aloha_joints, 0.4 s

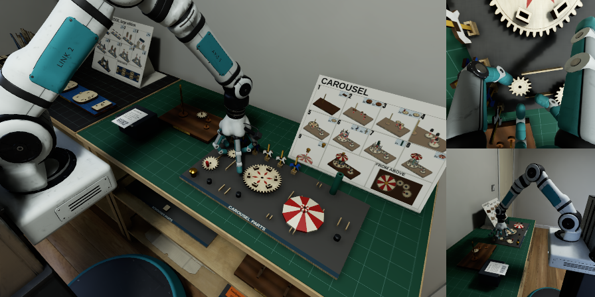R joints 19 39 102 -1 39 -135, 563 -178 33, -2 0 -100, -43 90 0, 52, tips 0 -34 135, 113 -37 129, 20 27 135, -20 28 135, -109 -35 133. Torso joints 684. Base. Camera -31 -570 644, 61 45 -65, 60 -80 1
[0.338, 0.689, 1.785, -0.012, 0.679, -2.349, 0.33, 0.000, -0.034, 0.135, 0.113, -0.037, 0.129, 0.020, 0.027, 0.135, -0.020, 0.028, 0.135, -0.109, -0.035, 0.133, 0.684, 0.000, 0.000, 0.000]

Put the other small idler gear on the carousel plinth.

[0.335, 0.688, 1.787, -0.014, 0.677, -2.344, 0.33, 0.000, -0.033, 0.135, 0.113, -0.037, 0.129, 0.021, 0.027, 0.135, -0.020, 0.028, 0.135, -0.112, -0.036, 0.129, 0.684, 0.000, 0.000, 0.000]
